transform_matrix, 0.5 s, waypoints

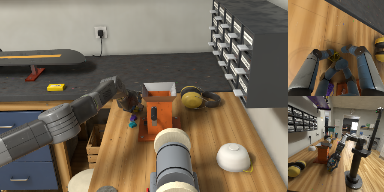R 809 114 21, 66 19 -73, 25 -97 -3, 19, tips 0 -18 148, 30 0 146, 1 17 147, 20 0 104. Camera -11 -864 710, 60 67 -44, 73 -68 -5
matrix: 0.714 0.247 0.655 0.809 0.159 -0.968 0.193 0.114 0.682 -0.033 -0.730 0.021; gripper: 0.019; thumb: 0.000 -0.018 0.148; index: 0.030 0.000 0.146; middle: 0.001 0.017 0.147; ring: 0.020 0.000 0.104

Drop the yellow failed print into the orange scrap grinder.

matrix: 0.714 0.220 0.665 0.811 0.171 -0.975 0.139 0.112 0.679 0.014 -0.734 0.061; gripper: 0.004; thumb: 0.000 -0.007 0.142; middle: 0.000 0.002 0.140
